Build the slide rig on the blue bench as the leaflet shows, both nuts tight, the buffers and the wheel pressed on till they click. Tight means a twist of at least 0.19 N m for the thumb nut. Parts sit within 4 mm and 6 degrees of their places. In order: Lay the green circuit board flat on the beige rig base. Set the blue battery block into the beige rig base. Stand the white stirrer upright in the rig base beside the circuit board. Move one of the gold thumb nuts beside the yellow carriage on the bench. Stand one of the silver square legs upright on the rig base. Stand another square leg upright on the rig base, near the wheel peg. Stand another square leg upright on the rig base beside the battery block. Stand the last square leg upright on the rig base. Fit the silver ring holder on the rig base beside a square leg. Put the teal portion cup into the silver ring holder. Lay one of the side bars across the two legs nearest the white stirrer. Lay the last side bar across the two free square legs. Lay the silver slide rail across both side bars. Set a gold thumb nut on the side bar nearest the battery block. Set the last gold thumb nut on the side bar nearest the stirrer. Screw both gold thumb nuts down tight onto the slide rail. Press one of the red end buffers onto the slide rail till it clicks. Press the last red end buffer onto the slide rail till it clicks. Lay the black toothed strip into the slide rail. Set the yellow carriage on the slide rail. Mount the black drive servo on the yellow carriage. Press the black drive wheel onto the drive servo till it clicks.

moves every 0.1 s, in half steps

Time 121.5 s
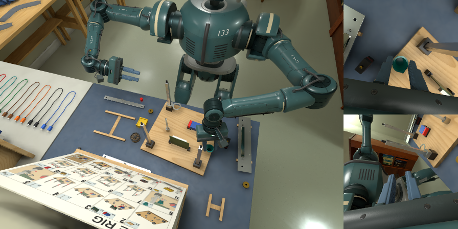C559 R455652392595526485470584455021e406621473 L527681320502597476400502497033e599613335

L447484589506554502500e474486499
L447484587504552502500e464482500
L445484589502556502500e460486500
L445484589500556502500
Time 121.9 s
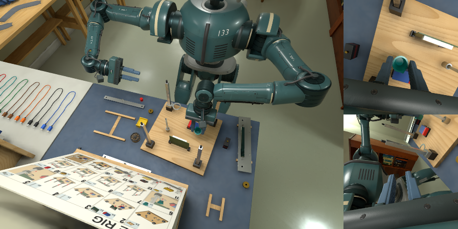C559 R455653392595526485470584455021e406621473 L515677338492598480407500537033e593611335

L445482587500554504500
L447482587498554506500
L447482587496554506500
L448484585496552506500
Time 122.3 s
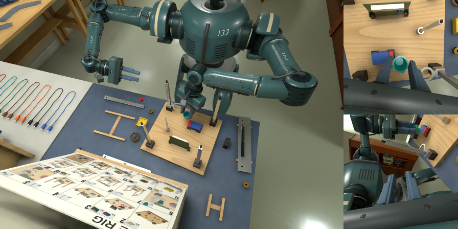C559 R455652392595526485470584455021e406621473 L504673357481597483429499570033e582609335

L452486580496548506500
L458492572496542504500
L471506551496530504500
L483518527498516502500
